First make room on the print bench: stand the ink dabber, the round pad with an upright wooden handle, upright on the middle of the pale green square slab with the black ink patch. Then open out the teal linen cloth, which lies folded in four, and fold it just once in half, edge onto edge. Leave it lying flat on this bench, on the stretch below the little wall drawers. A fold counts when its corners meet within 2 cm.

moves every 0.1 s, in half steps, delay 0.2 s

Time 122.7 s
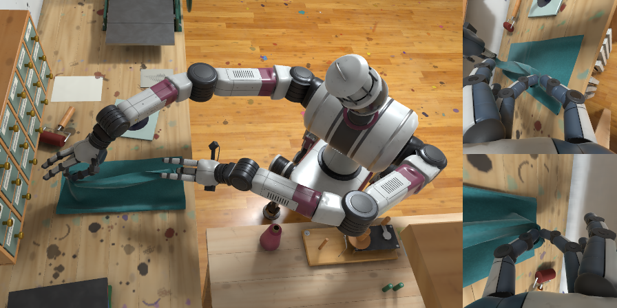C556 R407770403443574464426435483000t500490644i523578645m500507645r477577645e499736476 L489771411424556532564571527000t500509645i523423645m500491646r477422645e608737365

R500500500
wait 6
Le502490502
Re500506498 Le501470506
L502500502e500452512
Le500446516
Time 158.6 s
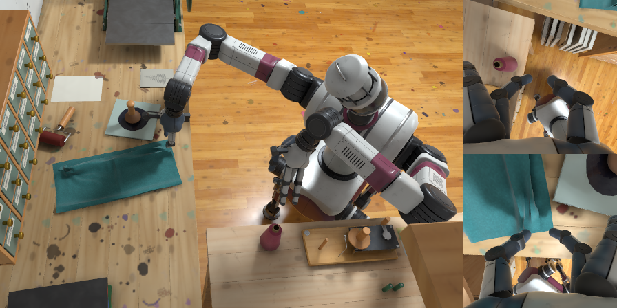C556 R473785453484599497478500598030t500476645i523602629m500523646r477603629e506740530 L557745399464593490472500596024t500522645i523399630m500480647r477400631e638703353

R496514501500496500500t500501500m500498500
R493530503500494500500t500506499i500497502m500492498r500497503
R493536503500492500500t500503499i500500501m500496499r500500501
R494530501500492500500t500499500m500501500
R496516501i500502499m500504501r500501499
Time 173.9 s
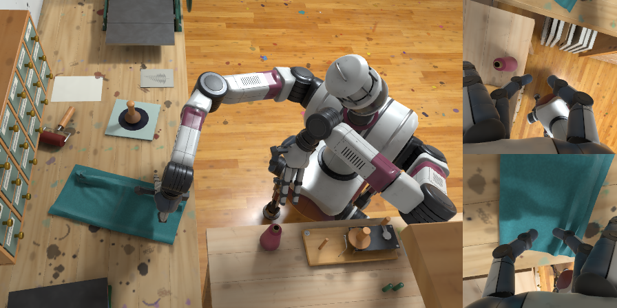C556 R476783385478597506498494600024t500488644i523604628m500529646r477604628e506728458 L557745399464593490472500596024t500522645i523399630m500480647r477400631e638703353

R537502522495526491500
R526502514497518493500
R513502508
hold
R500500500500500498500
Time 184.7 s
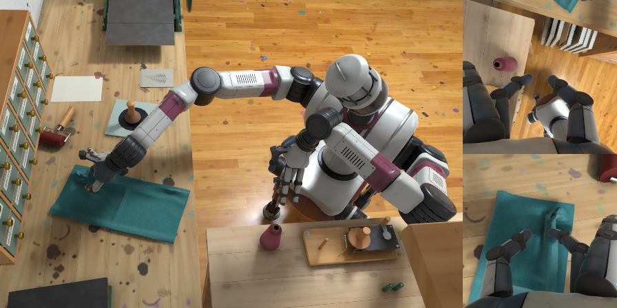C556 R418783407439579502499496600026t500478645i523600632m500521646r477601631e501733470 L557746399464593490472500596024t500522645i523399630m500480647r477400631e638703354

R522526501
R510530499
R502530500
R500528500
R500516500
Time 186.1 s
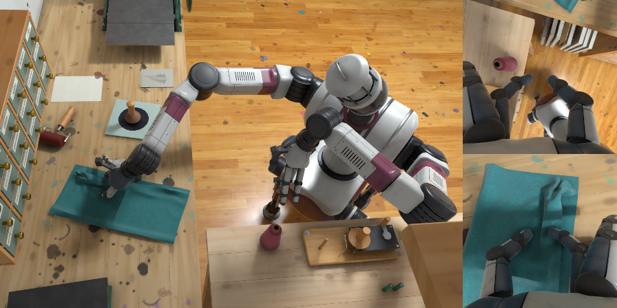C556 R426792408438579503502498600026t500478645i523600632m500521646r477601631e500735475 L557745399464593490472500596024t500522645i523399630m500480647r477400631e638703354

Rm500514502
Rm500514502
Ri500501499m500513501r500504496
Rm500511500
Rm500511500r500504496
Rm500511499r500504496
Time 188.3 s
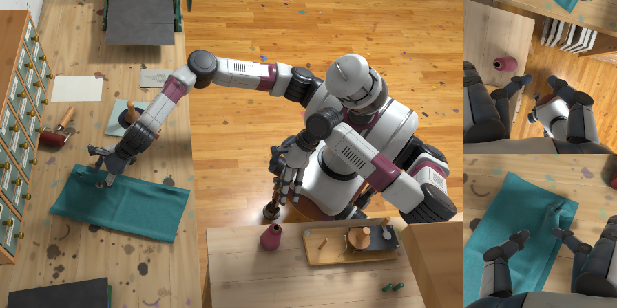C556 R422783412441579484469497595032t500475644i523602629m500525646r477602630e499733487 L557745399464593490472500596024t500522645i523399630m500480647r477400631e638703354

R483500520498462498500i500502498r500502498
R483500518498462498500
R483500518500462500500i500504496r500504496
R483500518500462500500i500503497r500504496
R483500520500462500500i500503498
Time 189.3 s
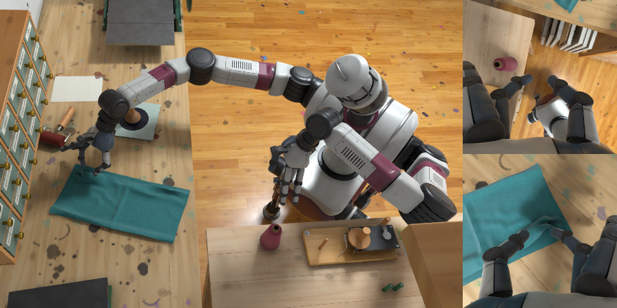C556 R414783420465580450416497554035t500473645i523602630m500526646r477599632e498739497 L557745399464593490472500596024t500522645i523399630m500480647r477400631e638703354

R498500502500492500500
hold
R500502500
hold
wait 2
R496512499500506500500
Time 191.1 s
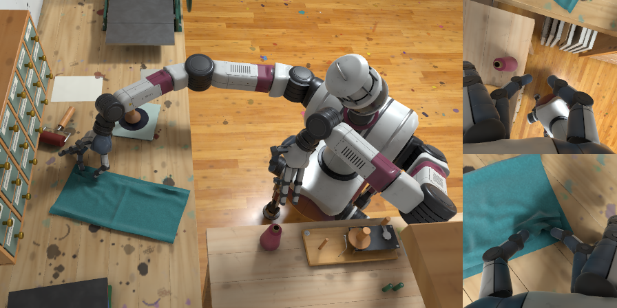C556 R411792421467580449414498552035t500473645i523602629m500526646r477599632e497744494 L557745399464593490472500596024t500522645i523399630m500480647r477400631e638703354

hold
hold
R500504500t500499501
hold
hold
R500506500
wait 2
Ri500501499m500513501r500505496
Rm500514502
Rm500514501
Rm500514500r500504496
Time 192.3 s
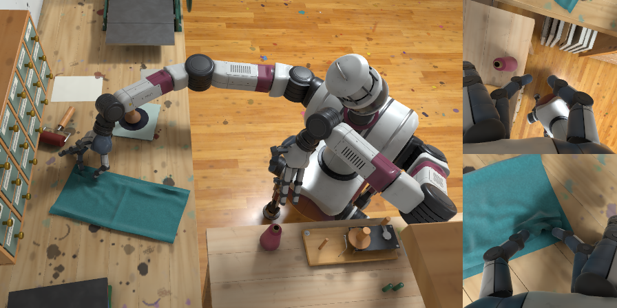C556 R412792421468580449414498552041t500473645i523603629m500532647r477600632e497744494 L557745399464593490472500596024t500522645i523399630m500480647r477400631e638703354

Rm500513499r500504496
Rm500512499
Rm500509499r500504496
Rm500505499
hold
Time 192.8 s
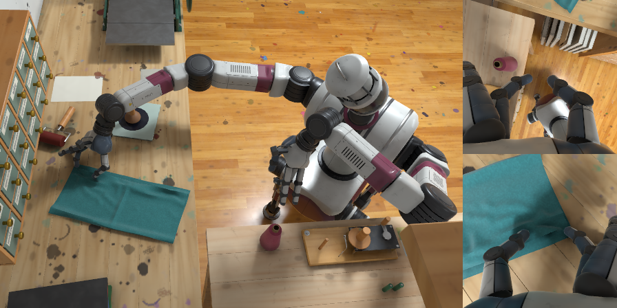C556 R412792421468580449414498552060t500473645i523603628m500551647r477603629e497744494 L557745399464593490472500596024t500522645i523399630m500480647r477400631e638703354

hold
hold
R500504500508502511500
R502500498515504520500
R502502498512502516500
hold
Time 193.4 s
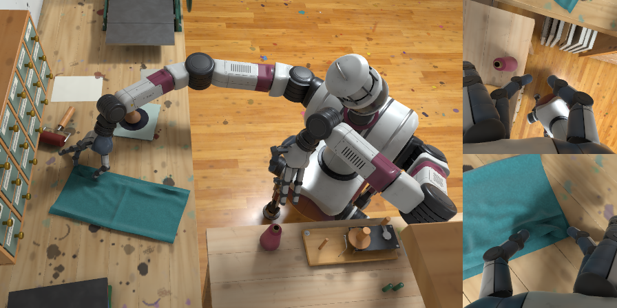C556 R412791421465580450415495552064t500473645i523603628m500554646r477604628e497743495 L557745399464593490472500596024t500522645i523399630m500480647r477400631e638703354

R498506500502500502500
hold
hold
R498502500500500500500
hold
hold
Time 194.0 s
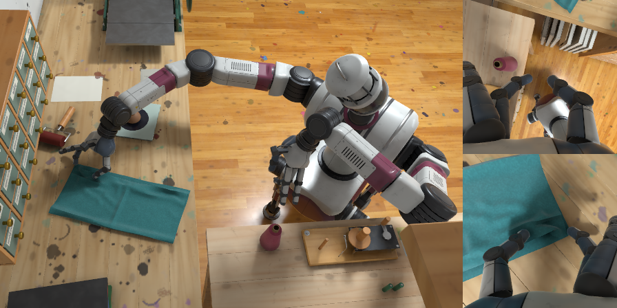C556 R412791421459579454416487552064t500473645i523603628m500554646r477604628e498742497 L557745399464593490472500596024t500522645i523399630m500480647r477400631e638703354

R500502500
Rt500499500
Rm500489500
hold
Rm500490500
Rm500496500
hold
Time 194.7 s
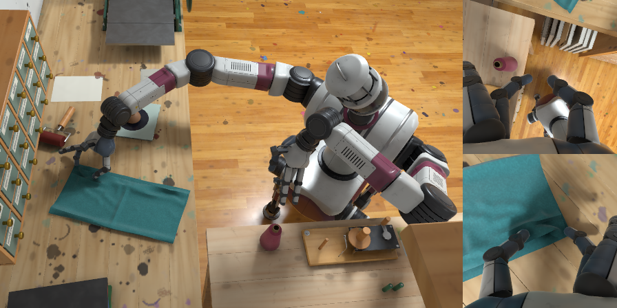C556 R412791421459579454416487552056t500473645i523603628m500547646r477604628e498742498 L557745399464593490472500596024t500522645i523399630m500480647r477400631e638703354

hold
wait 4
R498508502495502491500
R498514502490506482500
R498514502490504484500
R498512502494502489500
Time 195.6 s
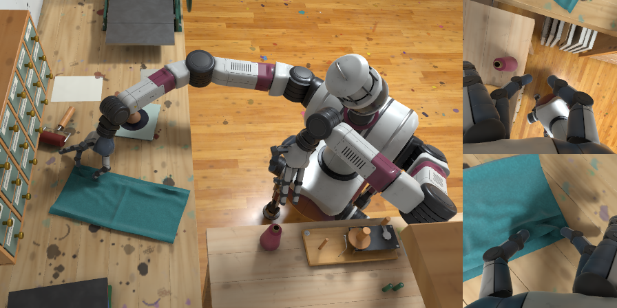C556 R412791421462579453416492554053t500473645i523603628m500543646r477604628e498742497 L557745399464593490472500596024t500522645i523399630m500480647r477400631e638703354

hold
hold
hold
Rm500510500
hold
Rm500509500
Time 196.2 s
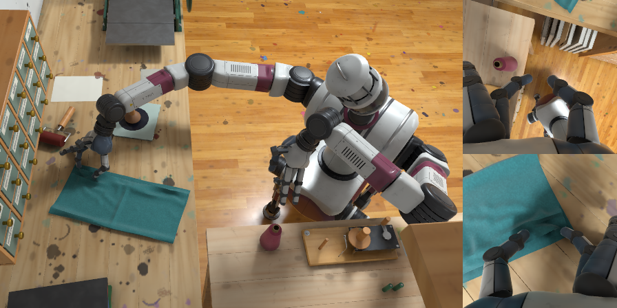C556 R412792421467580450417500555052t500473644i523603628m500543646r477604628e497744495 L557745399464593490472500596024t500522645i523399630m500480647r477400631e638703354

Rm500506500
hold
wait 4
R502486500
R508466499
R521456495
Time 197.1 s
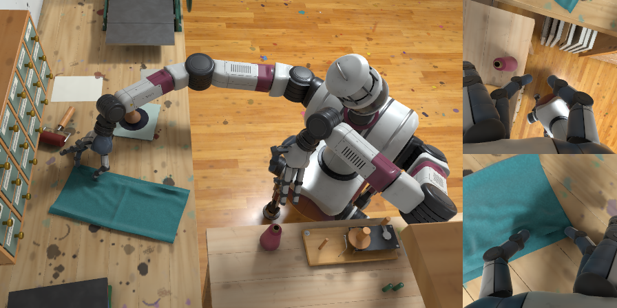C556 R412792421467580450417500555059t500474644i523603628m500551647r477604628e497744495 L557745399464593490472500596024t500522645i523399630m500480647r477400631e638703354

R529464494
R521482495
hold
hold
hold
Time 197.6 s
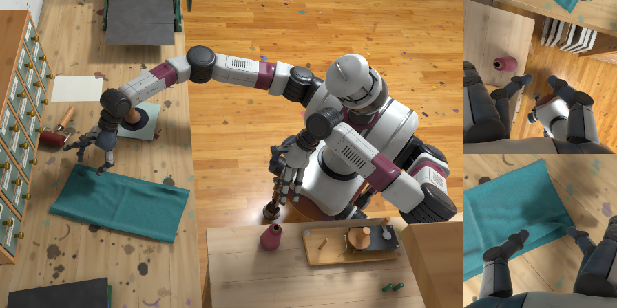C556 R417784421466580450417499555064t500472645i523603628m500554647r477604628e498740500 L557745399464593490472500596024t500522645i523399630m500480647r477400631e638703354

R500498500
hold
hold
hold
R507498495502508502500
R513496492506518503500
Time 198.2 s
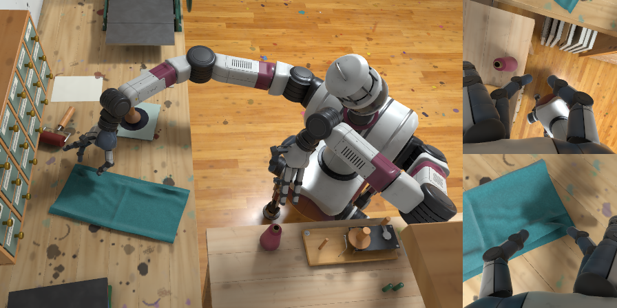C556 R416784421466580450417500555064t500472645i523603628m500554647r477604628e498740499 L557745399464593490472500596024t500522645i523399630m500480647r477400631e638703354

R520492487508526503500
R522492485510532503500
R518494487510528503500
R514494490508520503500
R507498495504512503500
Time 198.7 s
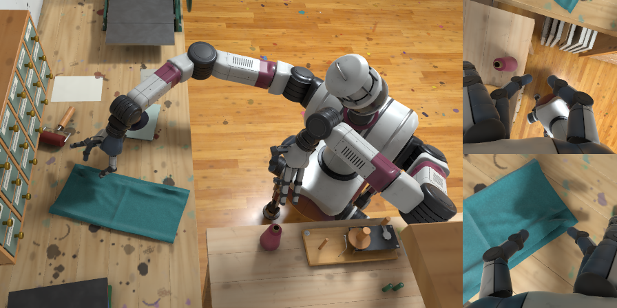C556 R420782418455581463430494571064t500472645i523603628m500554647r477604628e498736500 L557745399464593490472500596024t500522645i523399630m500480647r477400631e638703354

hold
hold
hold
R508500499500506500500t500505500i500499501m500492500r500498501
R514498498500512502500m500488500
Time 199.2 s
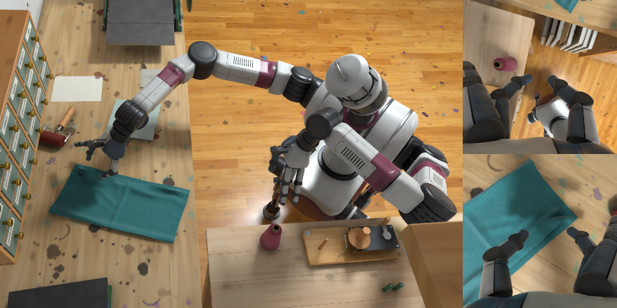C556 R422782417452581468435491575064t500472645i523603628m500554647r477604628e499734499 L557745399464593490472500596024t500522645i523399630m500480647r477400631e638703354

R523498497501520504500m500488500
R529498496501526506500m500488500
R533498495501530508500m500488500
R533496497501532508500t500501500m500488500
R531496496501530506500m500488500
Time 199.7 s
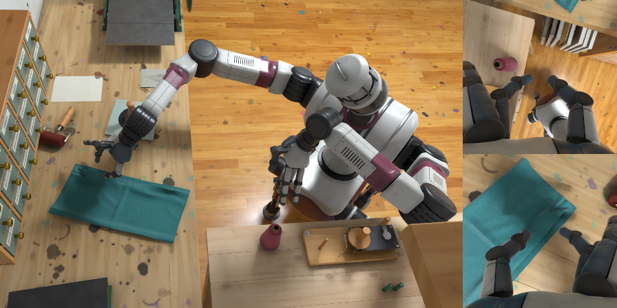C556 R427781417444580477449489585045t500477645i523602629m500539647r477598633e499733500 L557745399464593490472500596024t500522645i523399630m500480647r477400631e638703354

R527498494499526506500m500488500
R523498495499522504500t500504499m500496499r500504496
R516500498501516504500t500511497i500496504m500486496r500502498
Rt500501499i500501500m500497499r500504496
Rt500507498i500497502m500487497r500503497
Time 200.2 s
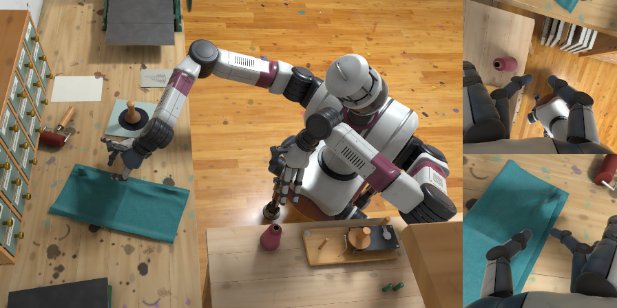C556 R434780416436576491471487595028t500479645i523602629m500524646r477598633e499730496 L557745399464593490472500596024t500522645i523399630m500480647r477400631e638703354

Rt500494501i500501499m500503502
R500500500i500503497
R504500499500500498500i500504496
R519502495503504492500t500497501i500504496
R538504489504508484500i500503498
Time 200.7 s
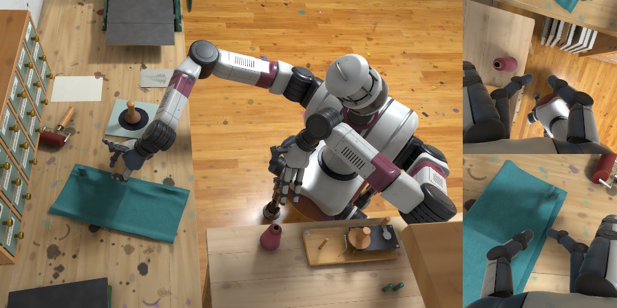C556 R434780416435576493473486595023t500479644i523600632m500520646r477596635e499730495 L557745399464593490472500596024t500522645i523399630m500480647r477400631e638703354

R559506482507512477500i500502498
R572510480510516471500i500503497
R576510479511516469500
R572510480509516469500
R553510486508512475500
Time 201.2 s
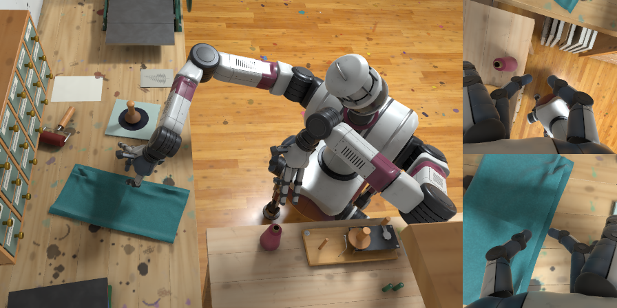C556 R448782413449586503480484597026t500477645i523602630m500521646r477596635e500728489 L557745399464593490472500596024t500522645i523399630m500480647r477400631e638703354

R532514491506508485500
R517520494503504492500
R510526498
R506528499
R502528500
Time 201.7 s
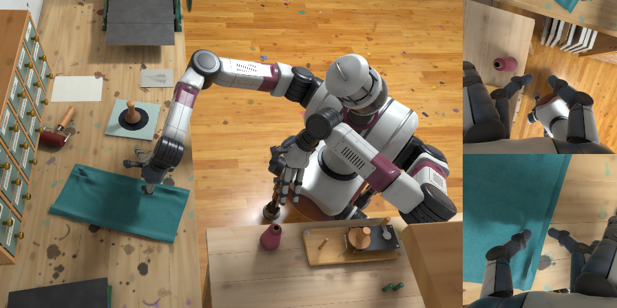C556 R459786410463592511485482597026t500477645i523603629m500521646r477596635e500727481 L557745399464593490472500596024t500522645i523399630m500480647r477400631e638703354

R500518500
R500506500
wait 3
R500502500
hold
hold
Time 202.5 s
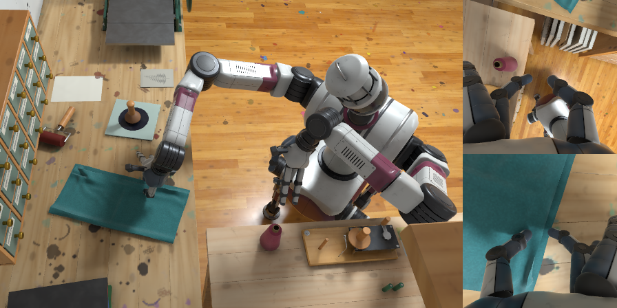C556 R459791410463592511485483597026t500478645i523603629m500521646r477596635e500729481 L557745399464593490472500596024t500522645i523399630m500480647r477400631e638703354

R497502506
R494504513
R490504527
R487504536
R484504542
R483504544
R485504544
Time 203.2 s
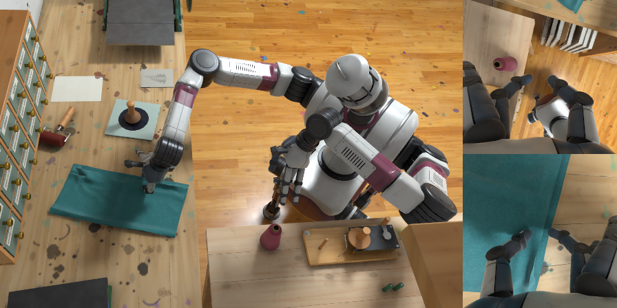C556 R458791415463592510484483597026t500477645i523603629m500521646r477596635e499729485 L557745399464593490472500596024t500522645i523399630m500480647r477400631e638703354

R483502544
R484502542
R484504542t500499501
R483504544
R483504544
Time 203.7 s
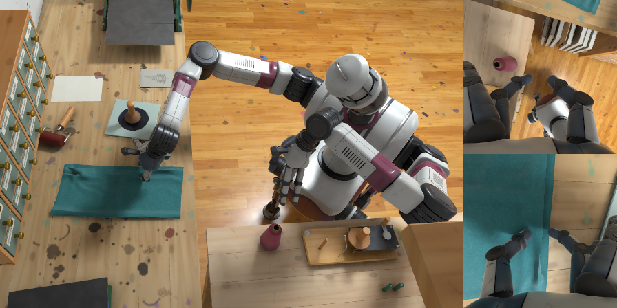C556 R454791425464593510484483597026t500477645i523603629m500521646r477596635e499730495 L557746399464593490472500596024t500522645i523399630m500480647r477400631e638703353

R486504538
R490504529t500501500
R493504517
hold
hold
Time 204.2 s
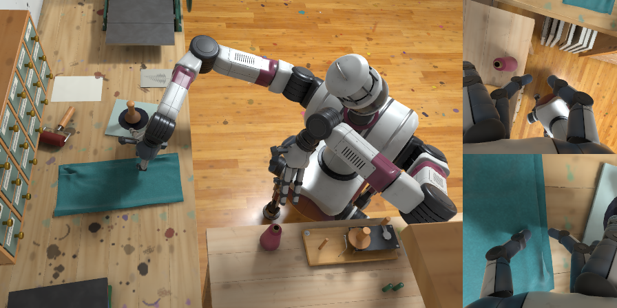C556 R451790434463593510484483597027t500476645i523603629m500521646r477596635e500732503 L557745399464593490472500596024t500522645i523399630m500480647r477400631e638703354

hold
R498480502t500502500
R494458501e501492496
R479448493497500508500e501490494
R459456488494498515500t500500499e501492494
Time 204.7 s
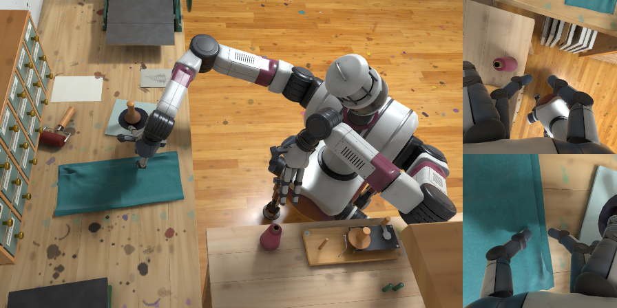C556 R450788436464592511485483597026t500477645i523603629m500521646r477596635e500731504 L557746399464593490472500596024t500522645i523399630m500480647r477400631e638703354

R436472484490496525500t500499500
R420486480489496531500
R412492477489496533500
R410492477489496535500
R414494479487496534500
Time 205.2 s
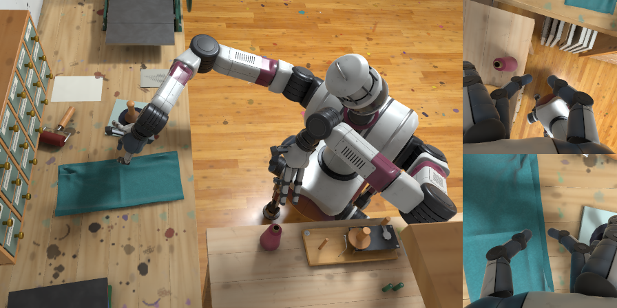C556 R437780432450586504485486598026t500478645i523603629m500521646r477596635e500730502 L557745399464593490472500596024t500522645i523399630m500480647r477400631e638703354

R420494478487496530500
R438496483490496525500
R457496488493496519500
R479500495
hold
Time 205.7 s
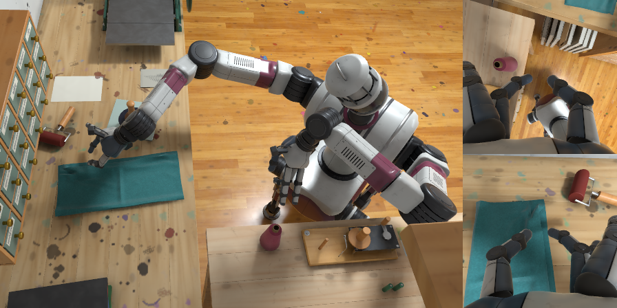C556 R414777426428569494485492598026t500477645i523603629m500521646r477596635e499732497 L557745399464593490472500596024t500522645i523399630m500480647r477400631e638703354

R498500500500500502500
hold
R504500501t500496500m500504500
R520496503498500498500t500487500m500512500
R539490508499500496500t500480500m500520500
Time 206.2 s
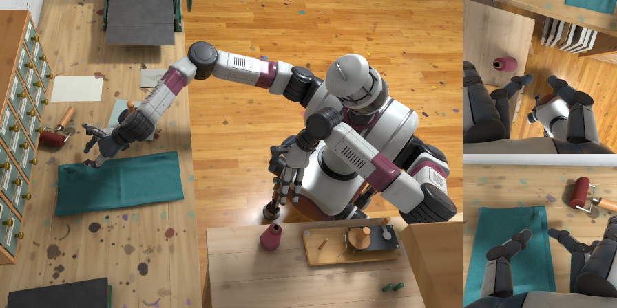C556 R413777426426567493484493598026t500477645i523603629m500521646r477596635e499733497 L557745399464593490472500596024t500522645i523399630m500480647r477400631e638703354

R563484513499500492500t500482500m500518500
R582480518500500488500
R596476520500502486500
R602476521500502486500
R604476521500500486500e508508542
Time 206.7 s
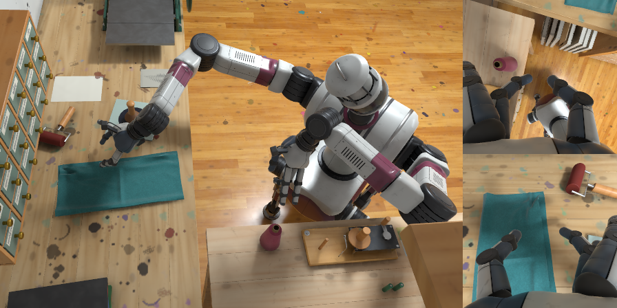C556 R428773429430571492484495599066t500458645i523603629m500542647r477596635e500731505 L557745399464593490472500596024t500522645i523399630m500480647r477400631e638703354

R604476523500500484500e507512535
R604474523500500484500e507510531
R604472521500502486500e506510525
R604474521500502486500e505506519
R604476521502500484500
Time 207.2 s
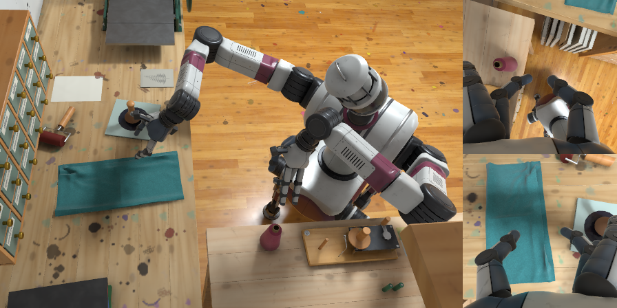C556 R455767435439579492484497599069t500456645i523603629m500543647r477596635e502733517 L557745399464593490472500596024t500522645i523399630m500480647r477400631e638703354

R604474521502500484500
R604474521500500484500
R596478520500502486500
R582480518502502486500
R561486511502500488500
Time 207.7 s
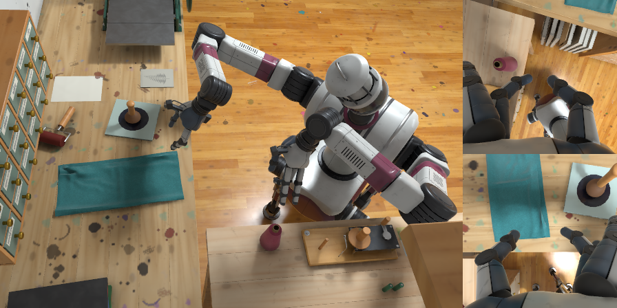C556 R482760441448585492484500599069t500456645i523603629m500543647r477596635e504732521 L557745399464593490472500596024t500522645i523399630m500480647r477400631e638703354

R542490506
R522494503501500496500
hold
R500500500
hold
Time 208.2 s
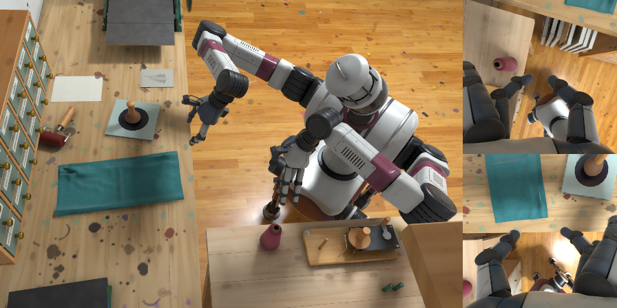C556 R495757443453588492484500599069t500456645i523603629m500543647r477596635e505730522 L557745399464593490472500596024t500522645i523399630m500480647r477400631e638703354

hold
hold
hold
hold
hold
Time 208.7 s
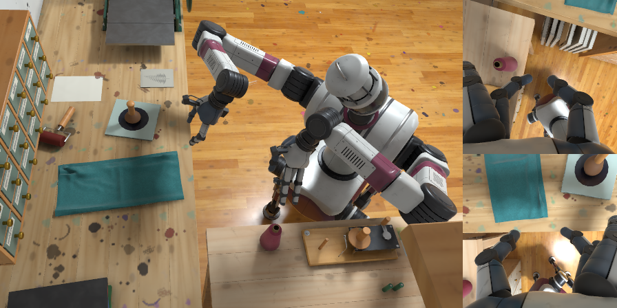C556 R494757443453588493484500599069t500456645i523603629m500543647r477596635e505730522 L557745399464593490472500596024t500522645i523399630m500480647r477400631e638703354

hold
hold
hold
hold
hold
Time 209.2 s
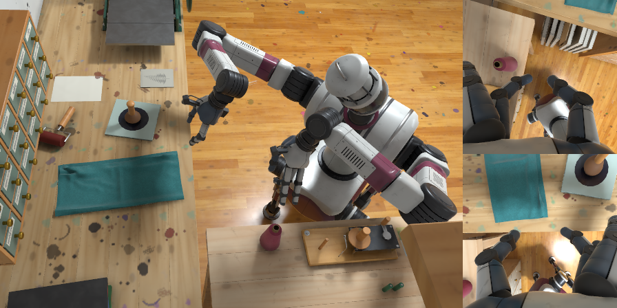C556 R494757443453588493484500599069t500456645i523603629m500543647r477596635e505730522 L557745399464593490472500596024t500522645i523399630m500480647r477400631e638703354

done
